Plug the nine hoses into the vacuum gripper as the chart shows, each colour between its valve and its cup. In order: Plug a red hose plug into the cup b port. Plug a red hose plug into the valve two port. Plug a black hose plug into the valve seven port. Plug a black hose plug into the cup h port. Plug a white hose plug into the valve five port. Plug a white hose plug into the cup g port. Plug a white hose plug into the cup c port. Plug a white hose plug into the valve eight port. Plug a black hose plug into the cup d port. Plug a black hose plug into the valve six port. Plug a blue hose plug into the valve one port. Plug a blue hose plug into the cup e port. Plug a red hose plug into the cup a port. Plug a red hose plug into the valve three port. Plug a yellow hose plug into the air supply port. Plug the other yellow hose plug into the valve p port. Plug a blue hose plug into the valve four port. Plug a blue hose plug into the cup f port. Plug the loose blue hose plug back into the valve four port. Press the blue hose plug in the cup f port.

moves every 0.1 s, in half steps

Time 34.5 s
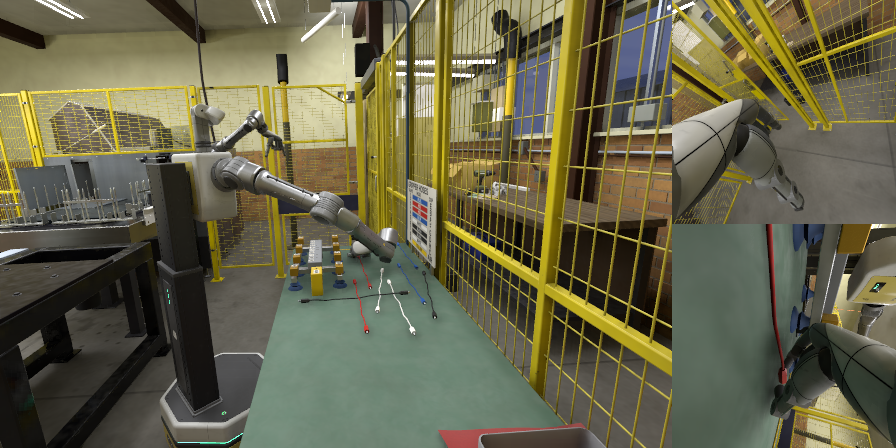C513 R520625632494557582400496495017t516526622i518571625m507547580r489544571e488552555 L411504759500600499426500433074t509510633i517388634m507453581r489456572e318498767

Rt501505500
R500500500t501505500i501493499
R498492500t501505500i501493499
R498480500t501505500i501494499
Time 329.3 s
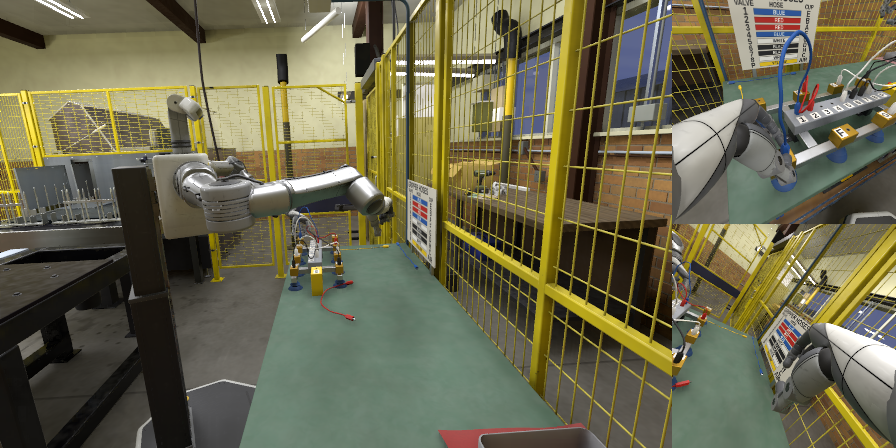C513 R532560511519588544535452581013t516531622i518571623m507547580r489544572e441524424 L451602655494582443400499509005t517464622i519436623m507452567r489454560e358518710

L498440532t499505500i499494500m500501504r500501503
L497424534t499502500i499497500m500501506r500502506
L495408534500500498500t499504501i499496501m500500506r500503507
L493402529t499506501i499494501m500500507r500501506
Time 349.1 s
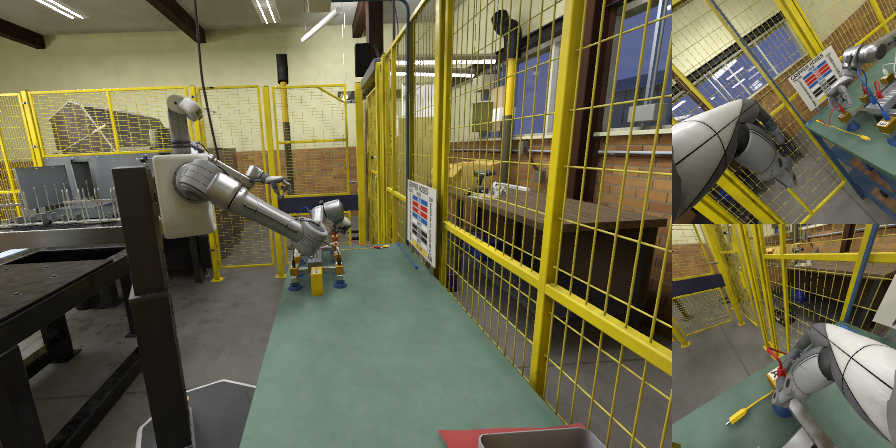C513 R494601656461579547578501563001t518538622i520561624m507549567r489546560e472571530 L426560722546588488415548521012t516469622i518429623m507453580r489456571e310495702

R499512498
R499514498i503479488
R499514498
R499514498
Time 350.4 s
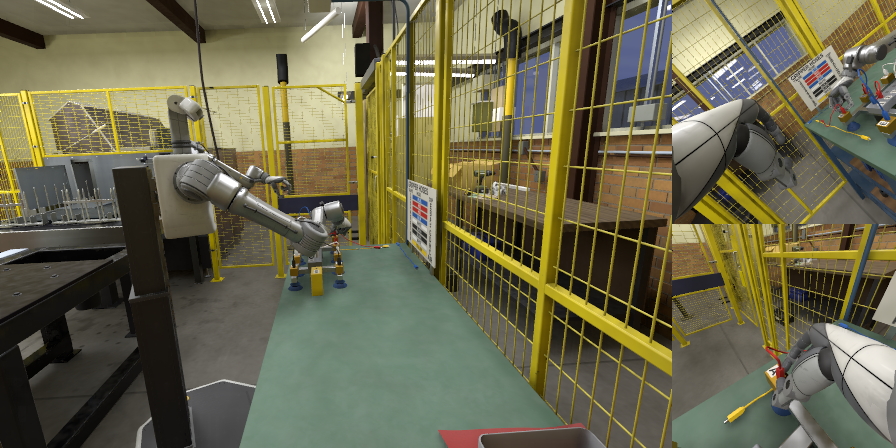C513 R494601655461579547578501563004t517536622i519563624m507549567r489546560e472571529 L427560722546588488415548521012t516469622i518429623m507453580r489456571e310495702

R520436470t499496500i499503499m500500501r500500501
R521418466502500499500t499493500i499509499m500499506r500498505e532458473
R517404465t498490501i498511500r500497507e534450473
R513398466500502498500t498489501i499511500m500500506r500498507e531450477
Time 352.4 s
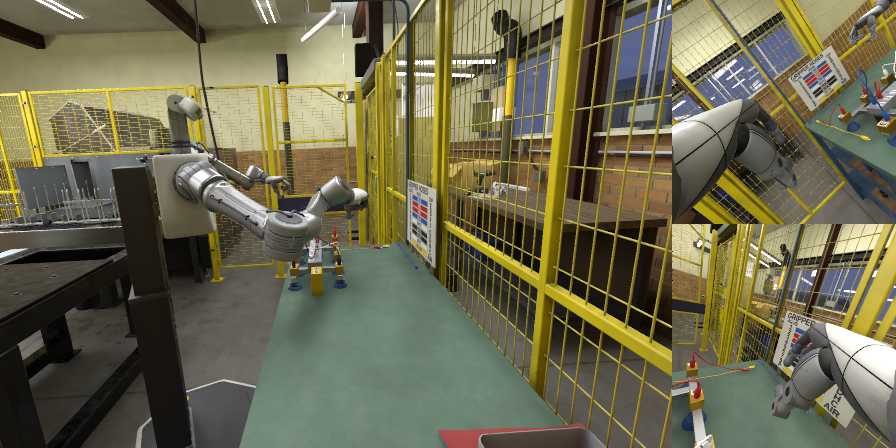C513 R517559572507582557567454558019t516526622i518574624m507547580r489543571e464547448 L427560722546588488415548521012t516469622i518429623m507453580r489456571e310495702

R524502390495490480500
R524500390495490480500t500500499
R526500391492490482500t500504499i501495498m500500499r500500499
R523502392490488483500t500501500i500499499m500500501r500500501
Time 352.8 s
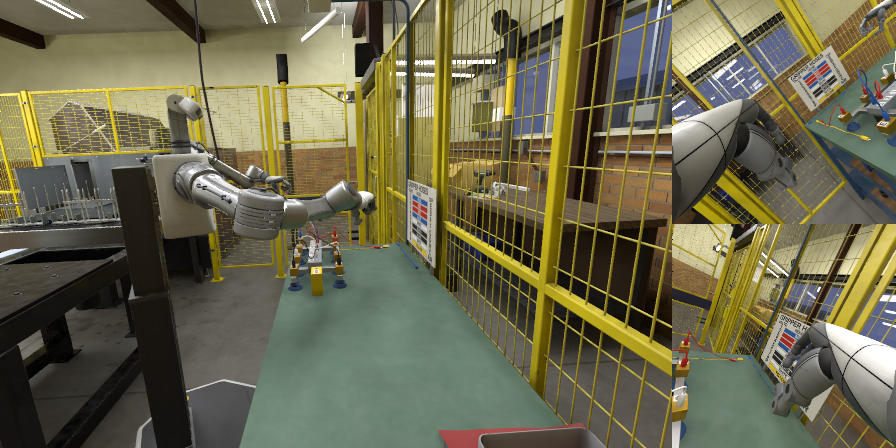C513 R522560550515582554555447564015t516528622i518570624m507547580r489543571e453528432 L427560721546588488415548521012t516469622i518429623m507453580r489456571e310495702

R524502397489488485500i500499499m500500501r500500501
R524498399489488487500t500501501i499502501e482364497
R525496395488488489500i500501501e484398504
R519500391486484490500
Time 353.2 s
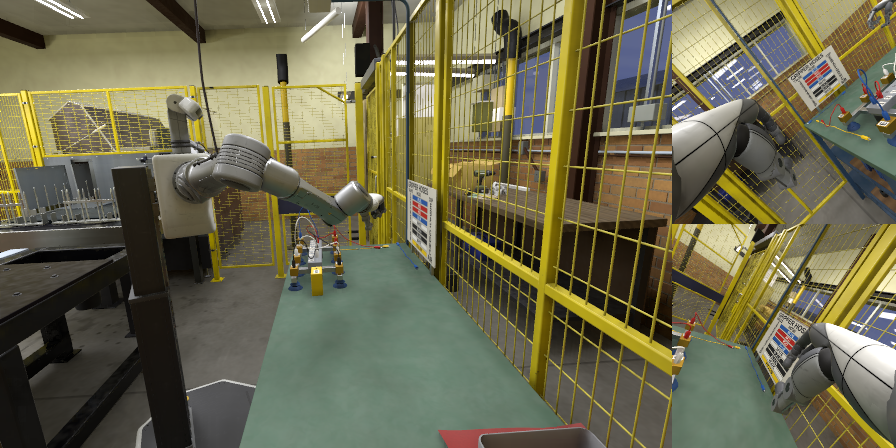C513 R529560528520585549544447573013t516530622i518571624m507547581r489543572e448501430 L427560722546588488415548521012t516469622i518429623m507453580r489456571e310495702

R517502401487484493500
R515502417488486497500
R508502451492492500500
hold
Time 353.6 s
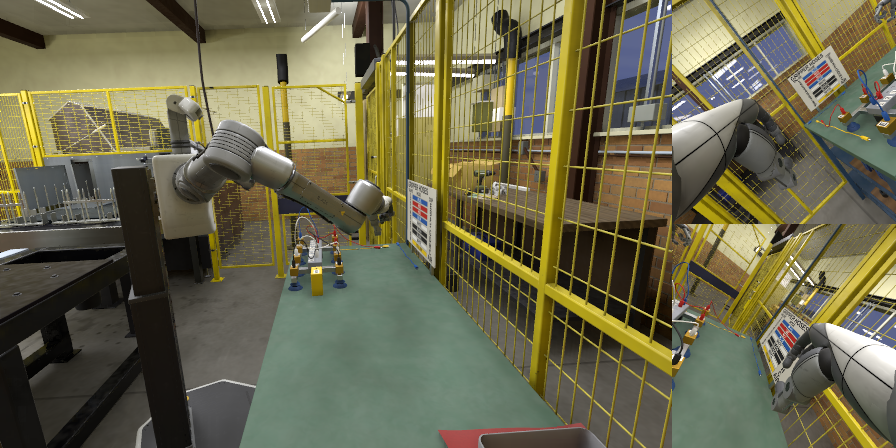C513 R532560510519588544535452580013t516530623i518571624m507547581r489543572e445497429 L427560721546588488415548521012t516469622i518429623m507453580r489456571e310495702

hold
hold
hold
hold
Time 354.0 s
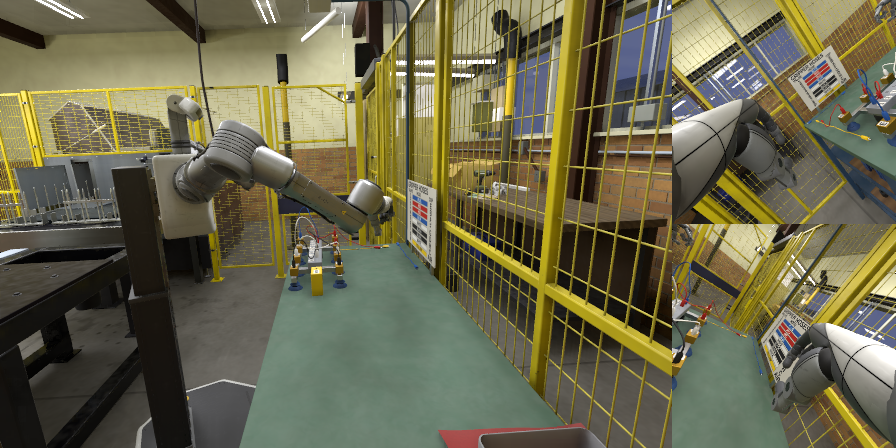C513 R532560511519588544535452581013t516530623i518571624m507547581r489543572e446497429 L427560721546588488415548521012t516469622i518429623m507453580r489456571e310495702

hold
R496500501
hold
R496498501
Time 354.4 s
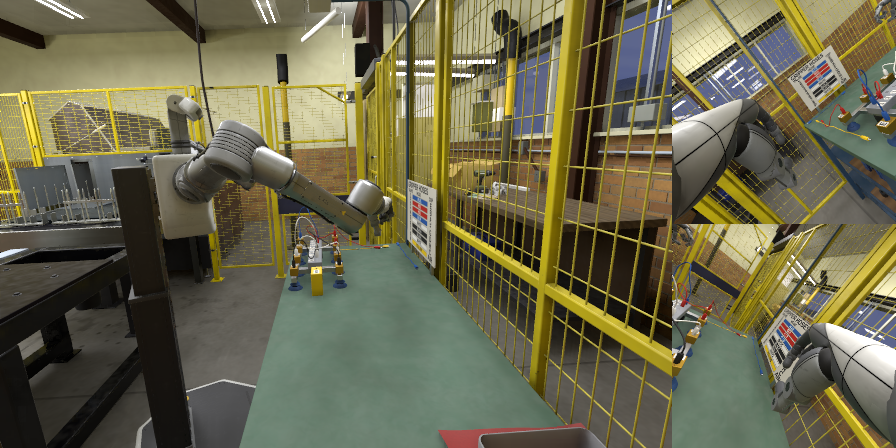C513 R532560511519588544535452581013t516530623i518571624m507547581r489543572e446497429 L427560721546588488415548521012t516469622i518429623m507453580r489456571e310495702

hold
hold
B500501498
B500506490
B501513479
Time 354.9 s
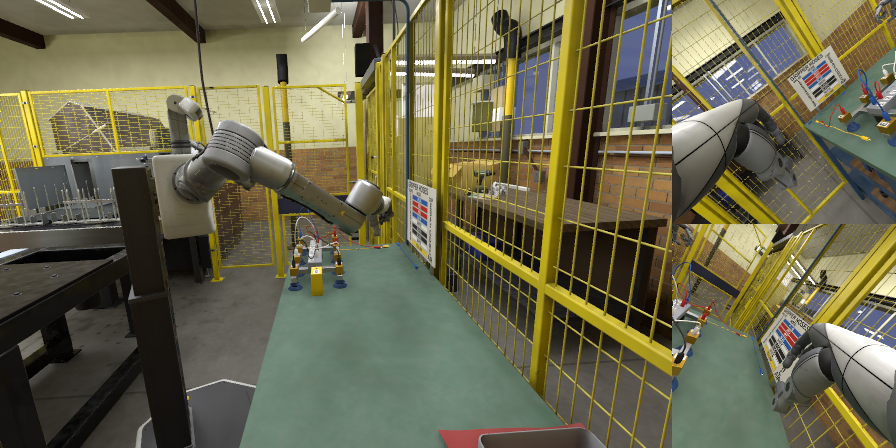C513 R531560510519588544536452580012t516530623i518571624m507547581r489543572e444497429 L428560721546588488415548522012t516469622i518429623m507453580r489456571e311495703

B502521466
B503528455
B504534444
B506539435
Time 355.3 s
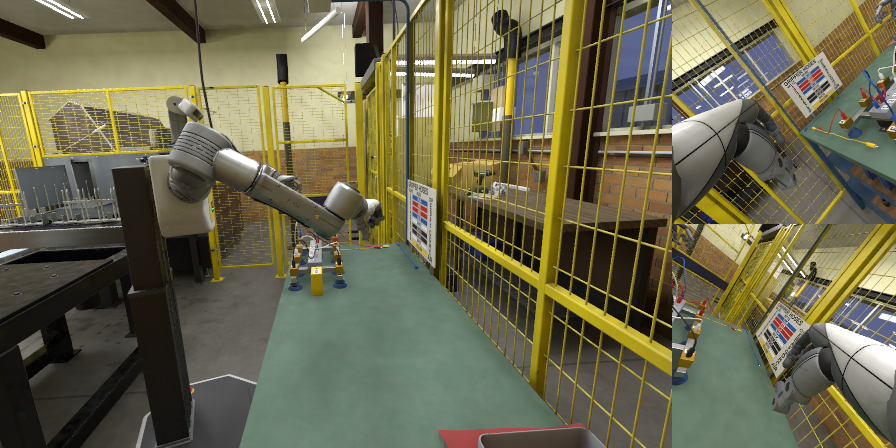C513 R521560498524588541545452575012t516530623i518571624m507547581r489543572e424497429 L445560721544588482418548532012t516469622i518429623m507453580r489456571e327495717

B507544428
B507547424
B507548421
B507549420
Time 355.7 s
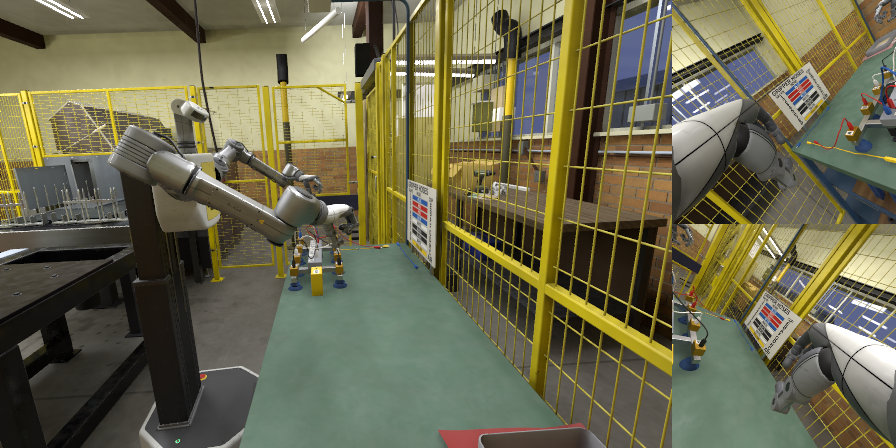C513 R503560483532588536559452565012t516530623i518571624m507547581r489543572e391497434 L470560716540588474426548547012t516469622i518429623m507453580r489456571e358495737

B507548421
B506545425
B506542431
B505537439
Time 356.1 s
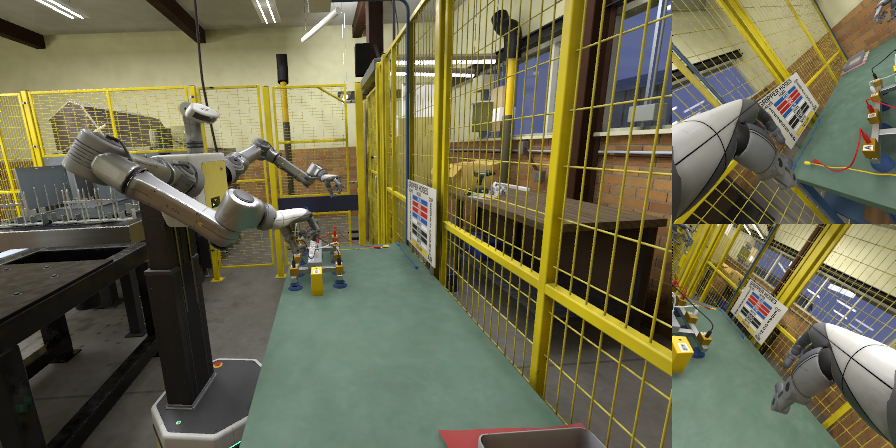C513 R475560469540588527573452549012t516530623i518571624m507547581r489543572e359497447 L501560703532588465440548564012t516469622i518429623m507453580r489456571e393495749

B504531448
B503525459
B502518471
B501509484
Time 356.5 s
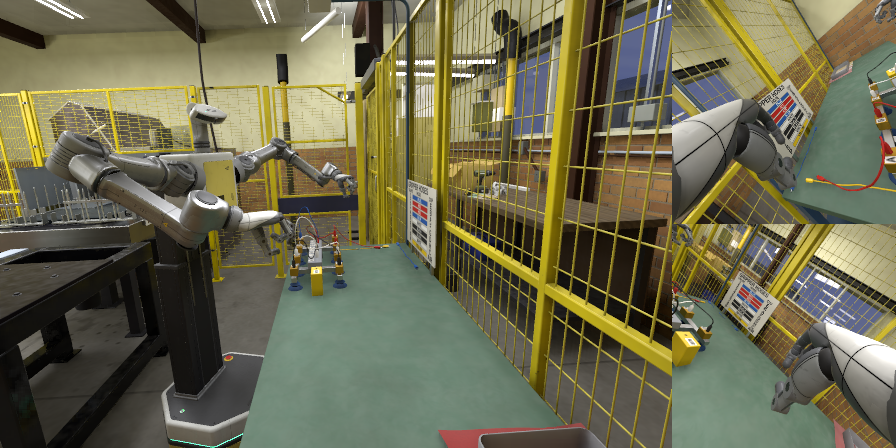C513 R462560465542588522578452540012t516530623i518571624m507547581r489543572e342497457 L515560694528588461448548570012t516469622i518429623m507453580r489456571e414495753

hold
hold
hold
hold
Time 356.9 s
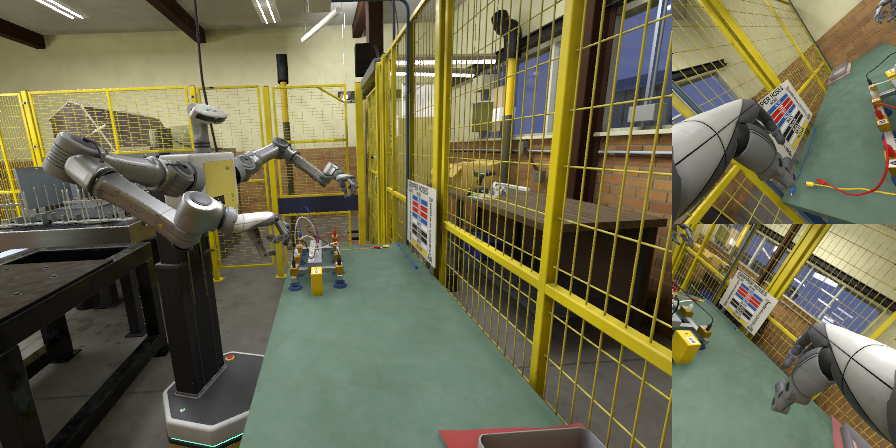C513 R459560463543588521579452539012t516530623i518571624m507547581r489543572e341497457 L516560691528588461449548571012t516469622i518429623m507453580r489456571e415495753

hold
L501508504506504493500
L505518503512508485500
L512522493518514480500
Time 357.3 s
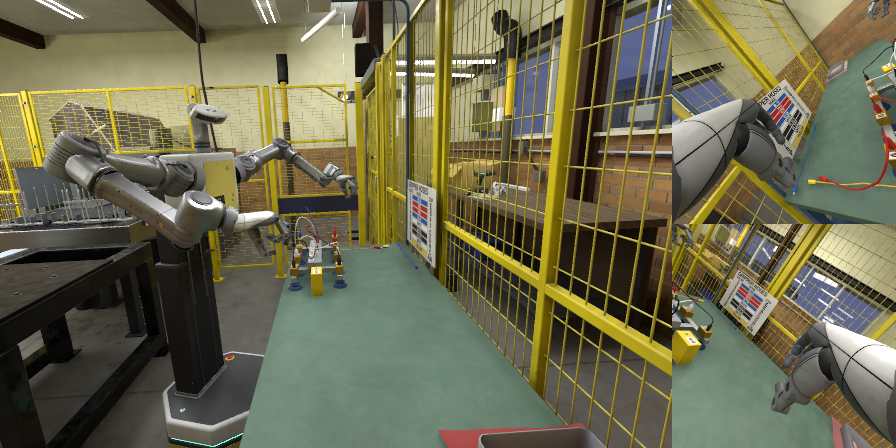C513 R459560464543588521579452539012t516530623i518571624m507547581r489543572e341497457 L517562692531588464453547575012t516469622i518429623m507453580r489456571e416496753

L520522480520518476500
L524522471523518475500
L524522469523518475500
L522522471521518474500
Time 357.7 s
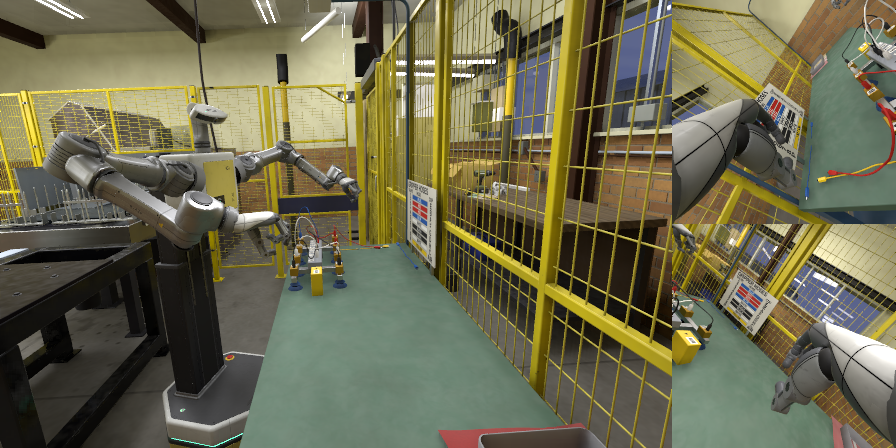C513 R460560463543588521579452539012t516530623i518571624m507547581r489543572e341497457 L523567687542587473471541587012t516469622i518429623m507453580r489456571e422500751

L521522472521518474500
L521524472520518472500
L521524472520518472500
L523530473520518472500
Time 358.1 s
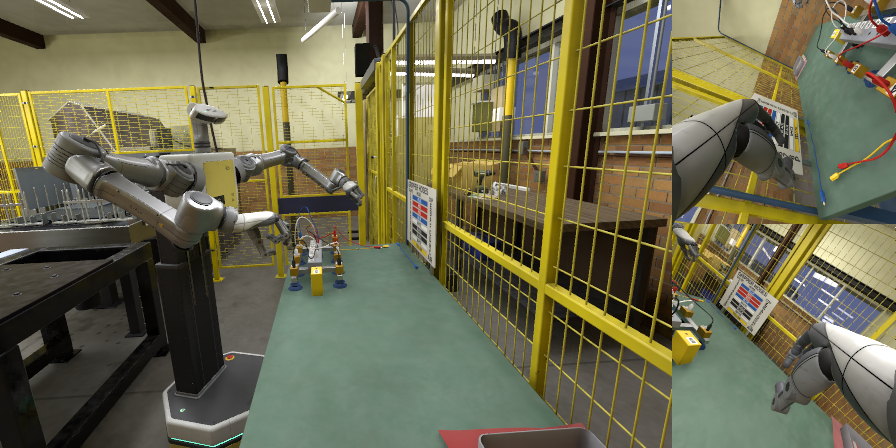C513 R459560464543588521579452539012t516530623i518571624m507547581r489543572e341497457 L528571682554582478489533594012t516469622i518429623m507453580r489456571e428506750

L524534471520518472500
L526542470520516472500
L527550468520516472500
L527568466519514474500
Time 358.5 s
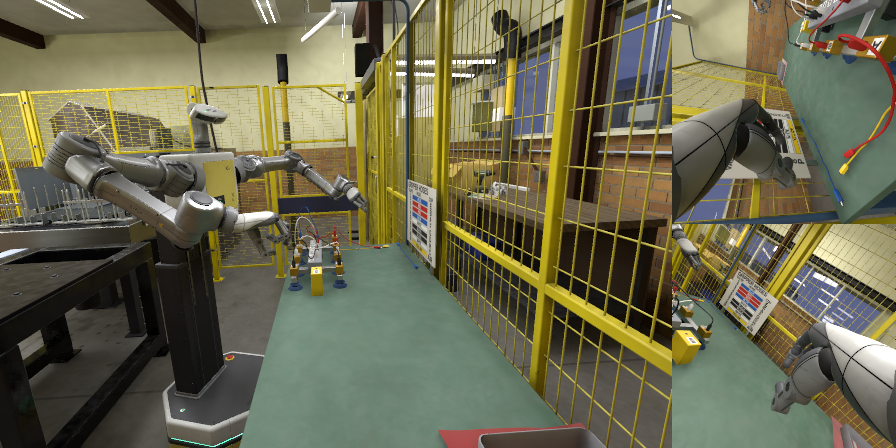C513 R459560463543588521579452539012t516530623i518571624m507547581r489543572e341497457 L534579676567572482506519598012t516469622i518429623m507453580r489456571e434516747

L527584466516512477500
L526594470513510483500
L523592475508506485500
L515580481507504489500
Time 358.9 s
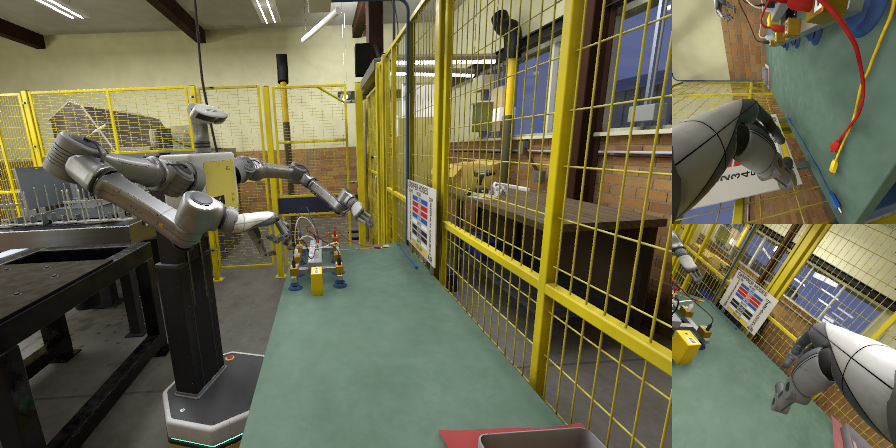C513 R460560463543588521579452539012t516530623i518571624m507547581r489543572e341497457 L542599669576563483517506598012t516469622i518429623m507453580r489456571e440533741

L509560488504502493500
L504530493
L500510498
hold
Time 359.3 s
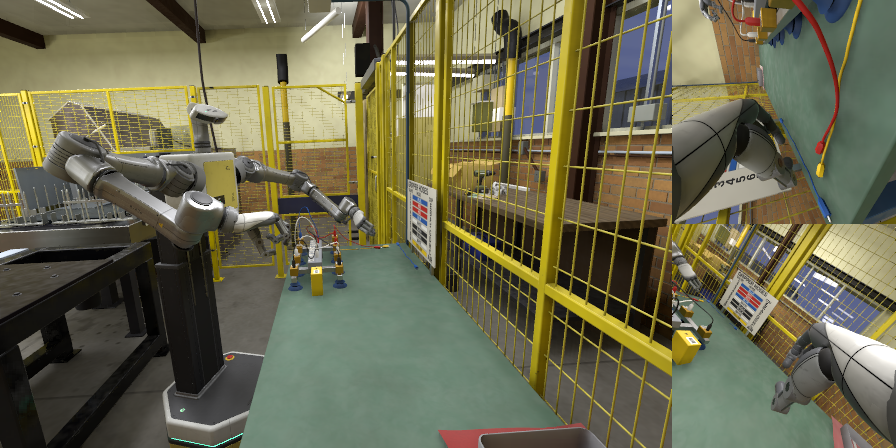C513 R459560463543588521579452539012t516530623i518571624m507547581r489543572e341497457 L544607667578561483518504598012t516469622i518429623m507453580r489456571e441541738

hold
L505518495502504500500
L513540491501506502500
L515554489501508504500
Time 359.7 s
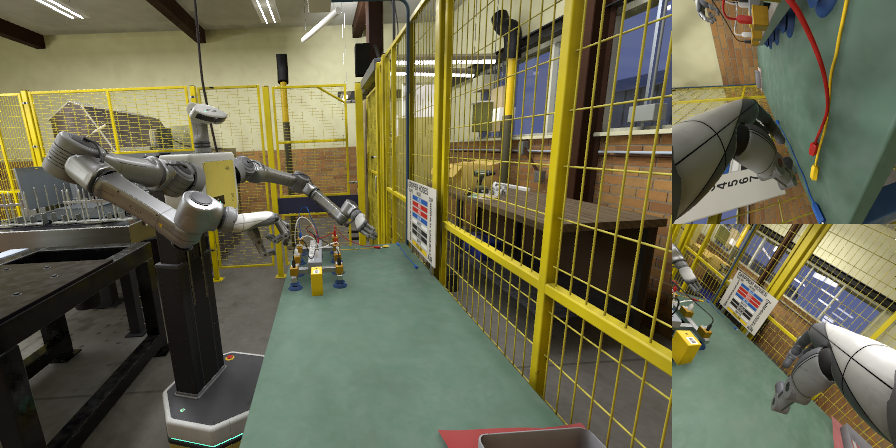C513 R459560463543588521579452539012t516530623i518571624m507547581r489543572e341497457 L545611666577561482521503598012t516469622i518429623m507453580r489456571e444543735

L513558491501506502500
L508550494502504500500
L500544498
L498530501
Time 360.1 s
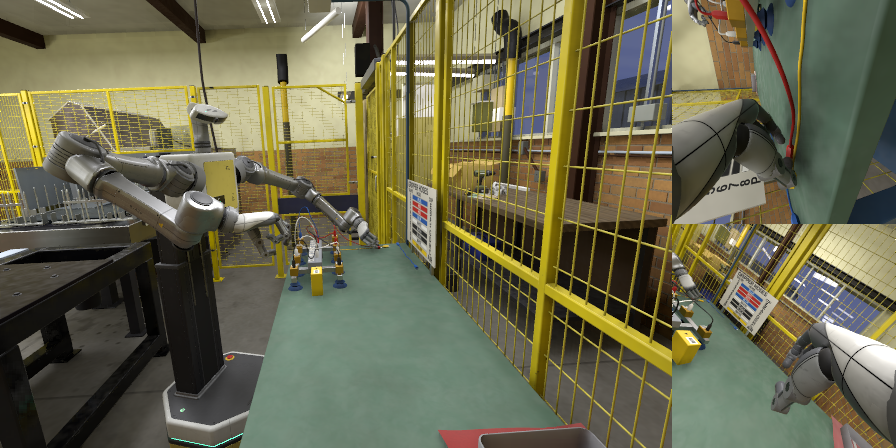C513 R460560463543588521579452539012t516530623i518571624m507547581r489543572e341497457 L547624664575563480524503597012t516469622i518429623m507453580r489456571e447550729

L498522501500500500500
L498510501
Lt500501500
Lt500497500i500503500
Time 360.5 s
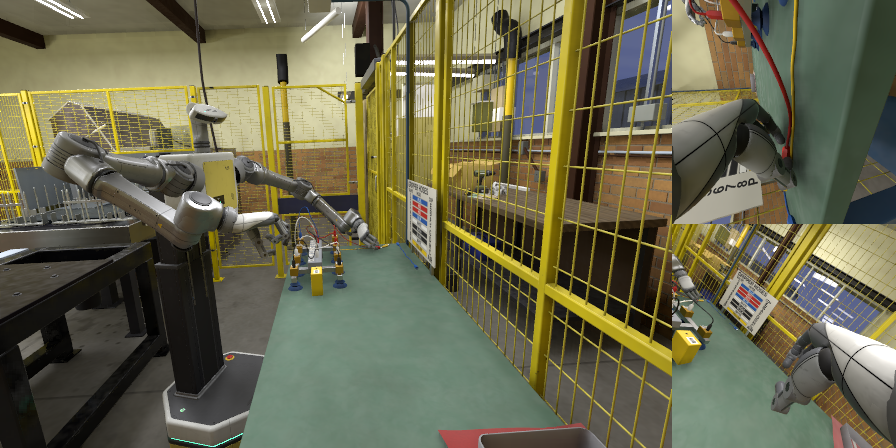C513 R459560463543588521579452539012t516530623i518571624m507547581r489543572e341497457 L547625664575562480524502597012t516470622i518429623m507453580r489456571e447552728

L498508501t500496500i500504500
Li500505500
Lt501496500i501505500
Li501505500
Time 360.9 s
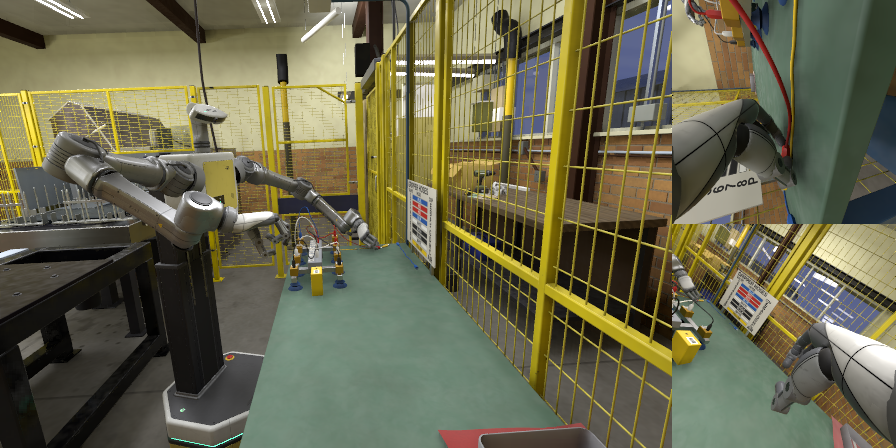C513 R459560463543588521579452539012t516530623i518571624m507547581r489543572e341497457 L547625664575562480524502597008t517468622i519435624m507453580r489456571e447552728

Li501505500
Lt500501500i500505500
Li500505500
Li501505500
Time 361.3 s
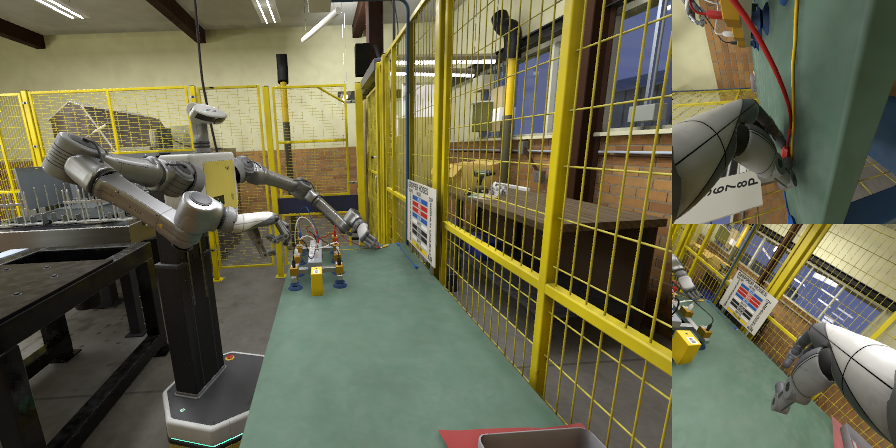C513 R459560463543588521579452539012t516530623i518571624m507547581r489543572e341497457 L547625664575563480524502597008t516470622i519439624m507453580r489456571e447552728

Lt500501501i501505500
Li501505500
Li501506499
Li501506499
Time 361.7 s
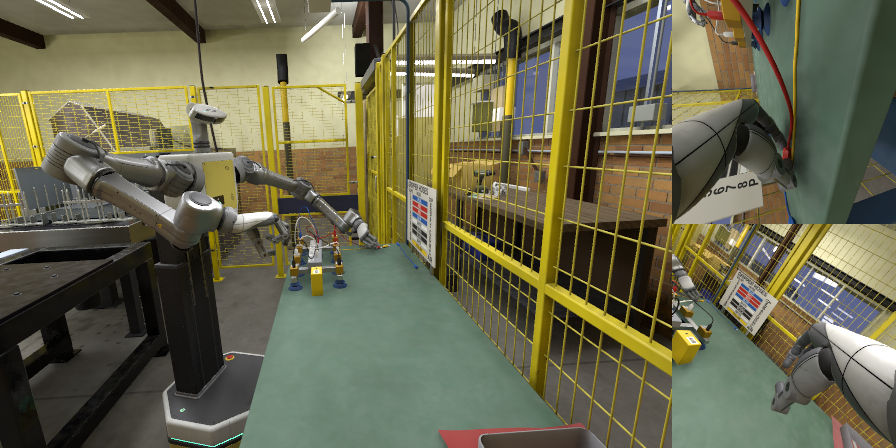C513 R459560463543588521579452539012t516530623i518571624m507547581r489543572e341497457 L547624663575562479524503597008t516471622i519441625m507453580r489456571e447552728

Li501506498
Li501506498
Lt501496499i501504498
Lt501491498i502509495m500500497r500500498
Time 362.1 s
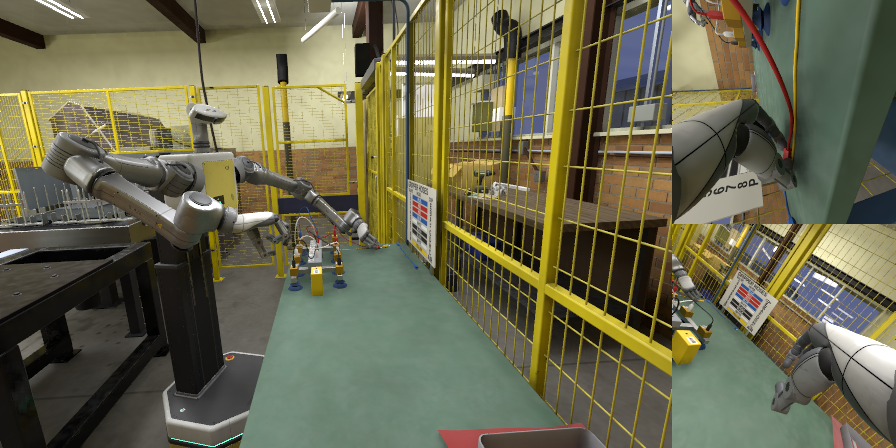C513 R459560463543588521579452539012t516530623i518571624m507547581r489543572e341497457 L547624664575562479524503597006t516470622i520443624m507453580r489456571e447552728

Lt501486496i503514492r500500497
Lt501486496i503514492m500500496r500500497
L499510504t501487496m500500497r500500497
L499506504t501487496m500500497r500500497
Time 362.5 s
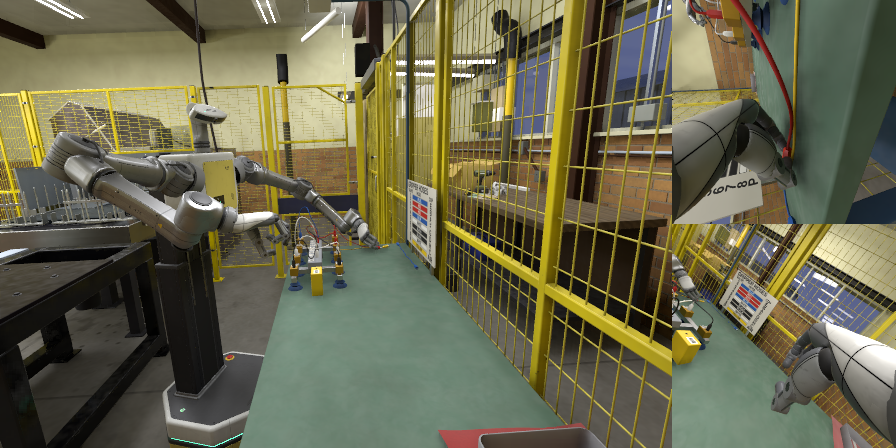C513 R459560463543588521579452539012t516530623i518571624m507547581r489543572e341497457 L547624664575563480524503597004t517469621i520444623m507453576r489456567e447552728

L497496503t501487497m500500497r500500497
L497484503t501487497m500500497r500499497
L497470503t501487497m500500497r500499497
L498458501t501491497i502509495m500500497r500499497
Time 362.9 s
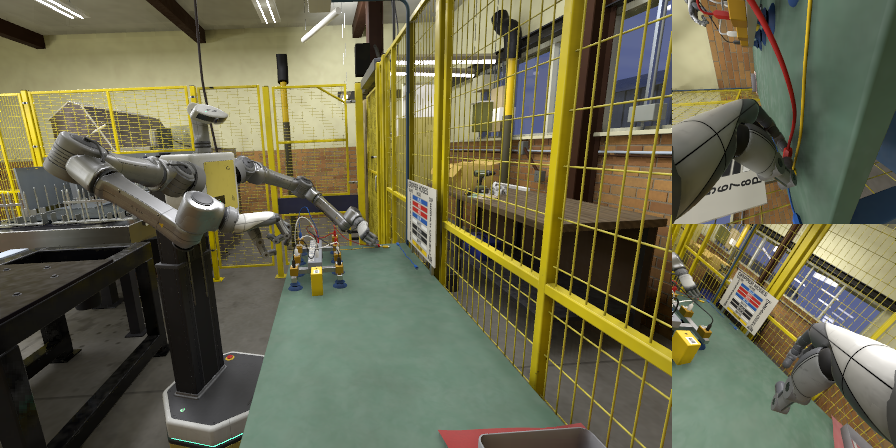C513 R460560464543588521579452539012t516530623i518571624m507547581r489543572e341497457 L547621664575563480524502597004t517469622i520445623m507453572r489455563e447550730

L498450501t500494499i501506497m500500497r500499497e508458510
L498458500t500494499m500500497r500499498e509464506
L498478500t500494499m500499498r500499499e506482501
Le505498497
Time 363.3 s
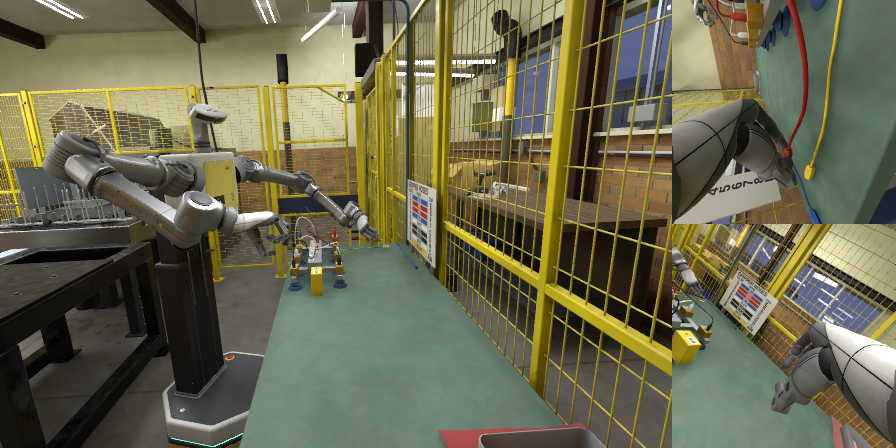C513 R459560463543588521579452539012t516530623i518571624m507547581r489543572e341496457 L547614664575563480524503597005t516469622i520444624m507452568r489454560e447543732

hold
hold
hold
L493510486
L489524468
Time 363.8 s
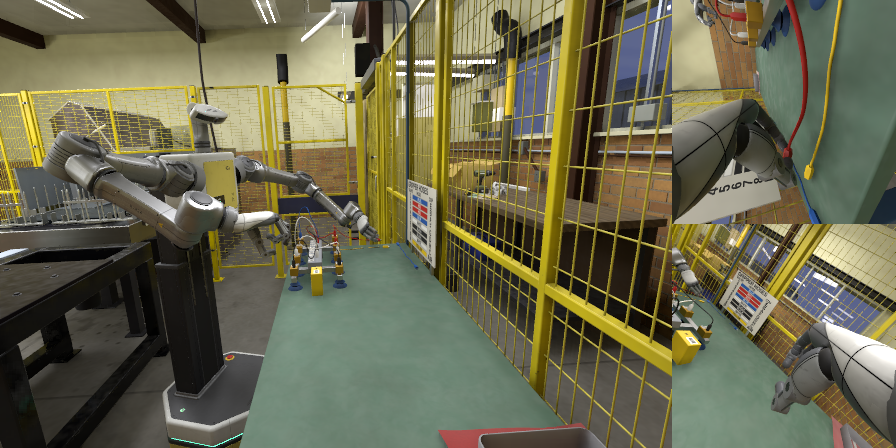C513 R459560463543588521579452539012t516530623i518571624m507547581r489543572e341496457 L547615663575563480524503597005t516469622i520444624m507452568r489454560e448544731

L489534464
L491536471
L496530484
L495522495t500495499i501505498
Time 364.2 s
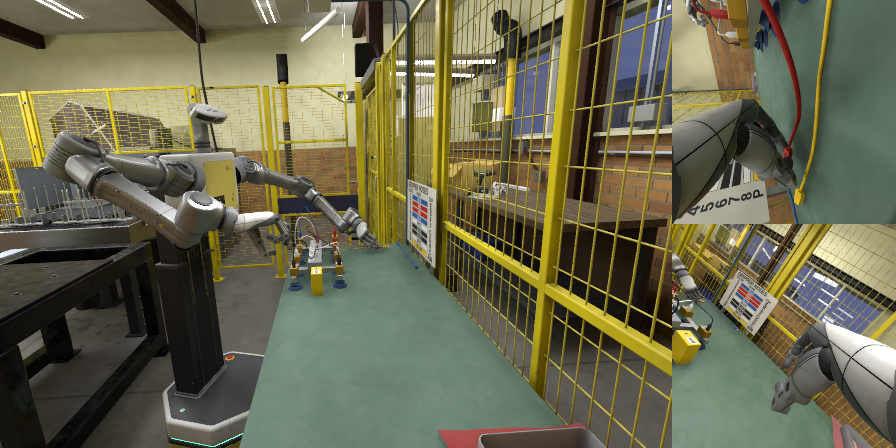C513 R460560463543588521579452539012t516530623i518571624m507547581r489543572e341497457 L546622657575563480524503597005t516469622i520444624m507452568r489454560e448550728

L496510501t500498499i500502499
Lt500501500i500500499
Li500499500
Lt500501500i500499500
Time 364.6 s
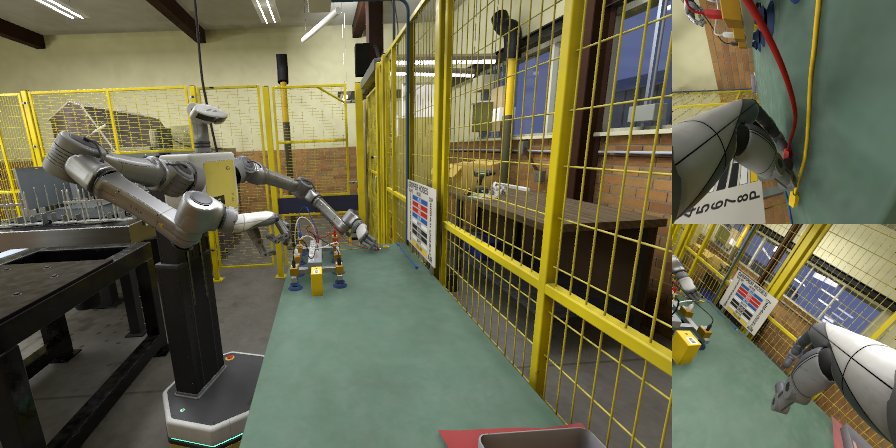C513 R459560463543588521579452539012t516530623i518571624m507547581r489543572e341496457 L545624657575563480524503597007t516471622i519443624m507452568r489454560e448551728

Lt500501500i500499500
Lt500503500i500497500
Lt499506500i499492500m500500502r500501503
Lt499504500i498489500m500501506r500502506
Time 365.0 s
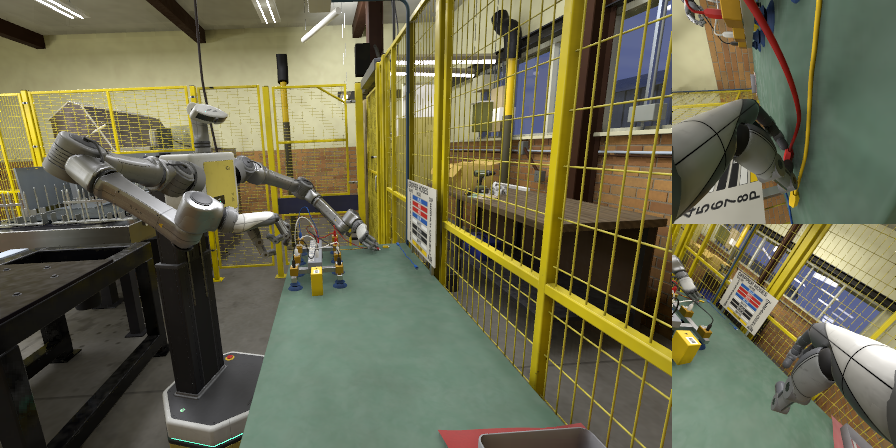C513 R459560463543588521579452539012t516530623i518571624m507547581r489543572e341497457 L545624657575563480524503597011t516473622i519441624m507452568r489454560e448551728

Lt500501500i499490500m499500506r500503507
L500500502i499494500m499500507r500501506
L500504502t501498500m500500506r500500505
L498506501t501497500m500501504
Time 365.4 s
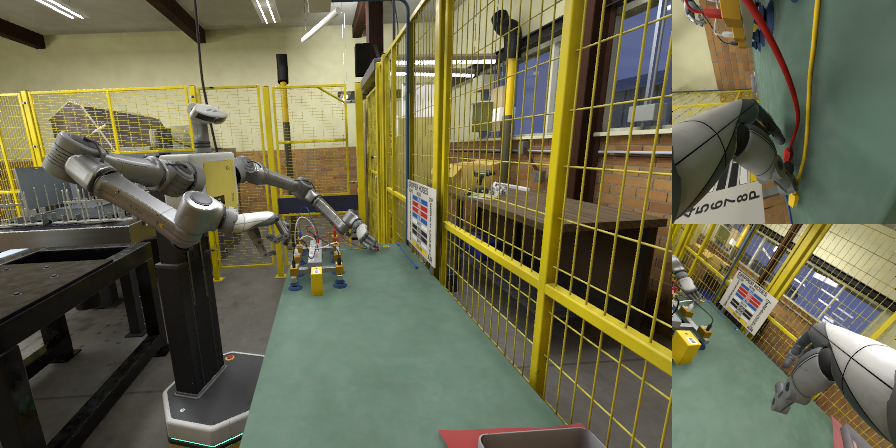C513 R459560463543588521579452539012t516530623i518571624m507547581r489543572e341497457 L545624657575563480524503597018t515475622i518429624m507453578r489456569e448552727

L498508501m500500502
L498508501t500497500m500500501
Lt501497500
L498508501t500497499i500503499
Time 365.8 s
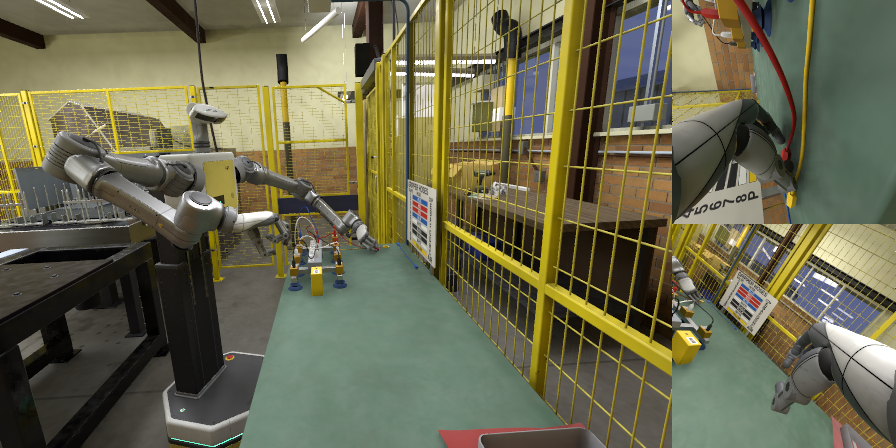C513 R459560463543588521579452539012t516530623i518571624m507547581r489543572e341497457 L545625657575562480524503597016t516473622i518428624m507453580r489456571e448552727

Lt500492498i501508497m500500498r500500498
Lt501487497i502513495m500500496r500500497
L497508503t501487497i503514495r500500497
Lt501489498i502510497m500500497r500500497
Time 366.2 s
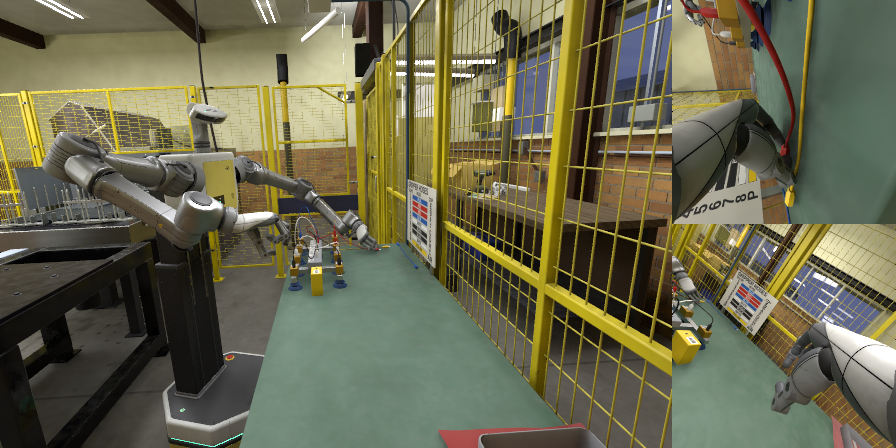C513 R459560463543588521579452539012t516530623i518571624m507547581r489543572e341497457 L546625657575563480524502597004t517466620i520439620m507453576r489456568e448552727

Lt500489498i501507498m500500497r500500497
Lt500490498i501508498m500500497r500500497
Lt500489497m500500497r500499497
Lt501488497i502509497m500500497r500499497
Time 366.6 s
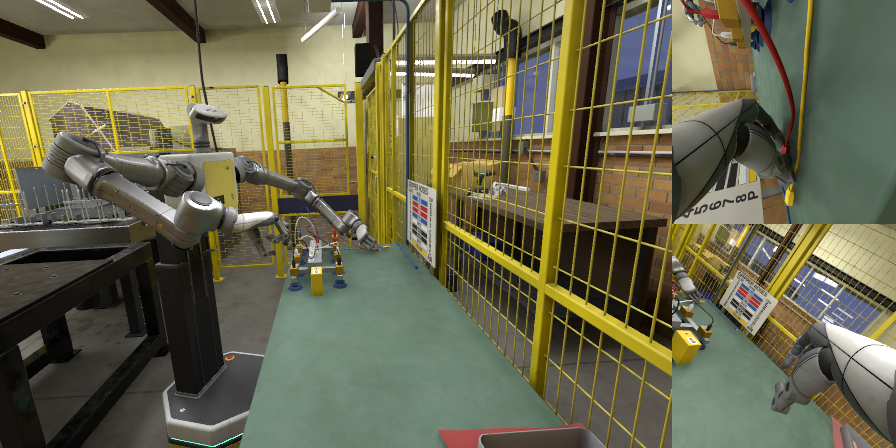C513 R459560463543588521579452539012t516530623i518571624m507547581r489543572e341497457 L545625657575563480524503597002t517465621i519439621m507453572r489456564e448552727

L498504501t501488497m500500497r500499497
L498494501t500488497i501509496m500499497
L498484501t501488497i501510496r500499498
L500470500t501488496m500499498
